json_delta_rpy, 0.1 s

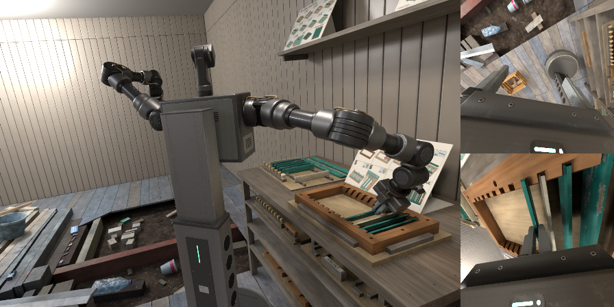R 58 -657 70, 43 38 -82, -62 -53 -57, 7. L 335 493 397, 0 0 -100, 0 -100 0, 110. Base. Camera -955 -550 560, 88 41 -24, 39 -91 -11

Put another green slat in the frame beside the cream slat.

{"right": {"position": {"x": 1.6, "y": 2.0, "z": -3.7}, "grip": 0.00}}
